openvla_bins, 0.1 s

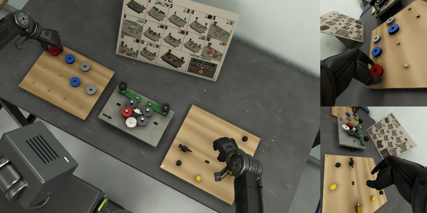R 191 156 1297, -8 36 93, -30 -90 32, 11, tips 13 23 104, 13 56 106, 5 36 63, -8 34 55, -18 33 50. L -416 -221 1536, -5 36 93, -100 -5 -3, 20, tips 13 -17 104, 12 -62 105, 5 -37 55, -8 -33 50, -18 -33 45. Base. Camera 1396, 8 -36 -93

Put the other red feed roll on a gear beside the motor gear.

128 128 128 128 128 128 34 128 128 128 128 128 128 128 128 128 128 128 128 128 128 128 129 126 123 128 128 128 16 128 128 128 128 128 128 128 128 128 128 128 128 128 128 128 128 128 128
